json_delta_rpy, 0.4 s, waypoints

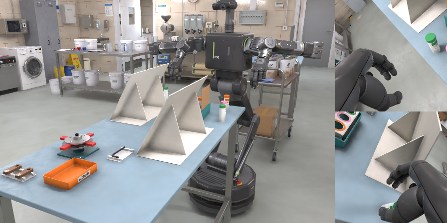R 359 -162 1009, 0 0 -100, 99 12 0, 46, tips 15 16 124, 23 78 125, 7 77 125, -10 40 66, -22 39 59. L 386 387 1052, 0 0 -100, -99 -16 0, 31, tips 15 -24 124, 24 -70 125, 6 -69 125, -10 -40 66, -21 -39 60. Base. Camera 1825 1023 1380, -72 -62 -30, -65 76 -1

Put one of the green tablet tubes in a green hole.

{"right": {"position": {"x": 23.6, "y": -70.9, "z": -35.2}, "rotation": {"roll": 0.1, "pitch": -0.2, "yaw": -0.5}, "grip": 0.49, "thumb": {"thumb_x": -0.2, "thumb_y": 0.1, "thumb_z": 0.0}, "middle": {"middle_x": 0.0, "middle_y": 0.4, "middle_z": 0.0}, "ring": {"ring_x": 0.0, "ring_y": 0.1, "ring_z": -0.1}, "little": {"little_x": 0.1, "little_y": 0.0, "little_z": 0.0}}, "left": {"position": {"x": -0.2, "y": -0.2, "z": 0.2}, "rotation": {"roll": 0.0, "pitch": 0.1, "yaw": 0.0}, "grip": 0.31, "thumb": {"thumb_x": 0.1, "thumb_y": 0.8, "thumb_z": -0.3}, "index": {"index_x": -0.6, "index_y": -0.2, "index_z": -0.5}, "middle": {"middle_x": 0.0, "middle_y": -0.1, "middle_z": 0.0}, "ring": {"ring_x": -0.1, "ring_y": -0.9, "ring_z": -0.8}, "little": {"little_x": 0.2, "little_y": 0.1, "little_z": 0.0}}, "base": {"forward": 0.0, "left": -0.1, "turn_left": 0.0}}
